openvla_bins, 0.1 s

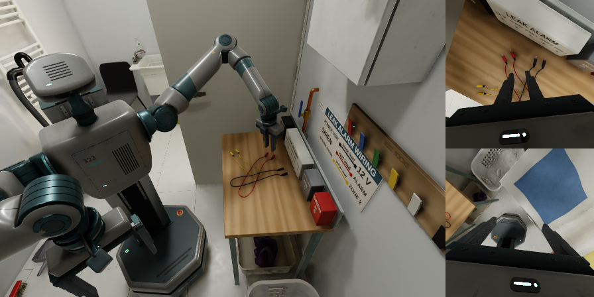R -225 275 472, 8 75 66, -76 48 -44, 128. L 240 -9 1048, 19 66 73, 62 49 -61, 32. Base. Camera 848, -8 -75 -66

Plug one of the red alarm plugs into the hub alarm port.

128 128 128 128 128 128 255 135 131 142 129 121 119 63 128 128 128
